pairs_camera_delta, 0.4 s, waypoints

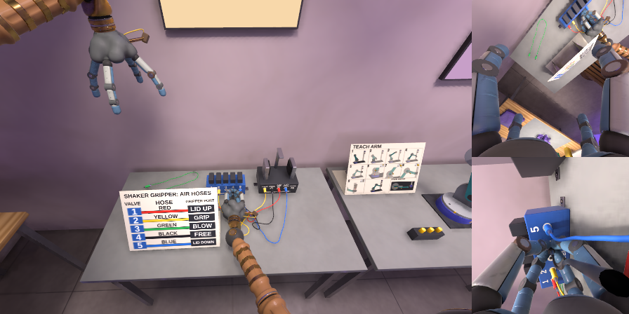R -15 201 1106, -3 -54 84, -77 55 32, 7, tips 0 -12 178, 13 0 179, 0 14 179, -13 0 179. L -360 -220 669, 0 72 69, 100 -2 3, 195, tips 0 110 179, 110 0 179, 0 -110 179, -110 0 179. Base. Camera 964, 0 -72 -69

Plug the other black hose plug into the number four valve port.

R: position x=+0 y=-2 z=+3 rotation rx=+0.5 ry=-0.3 rz=-0.2 grip=-7 thumb thumb_x=+0 thumb_y=+26 thumb_z=-18 index index_x=-38 index_y=+0 index_z=-30 middle middle_x=+0 middle_y=-38 middle_z=-30 ring ring_x=+38 ring_y=+0 ring_z=-30 | L: position x=+0 y=+0 z=+1 rotation rx=+0.0 ry=+0.0 rz=+0.0 | base forward=+0 left=+0 turn_left=+0.0
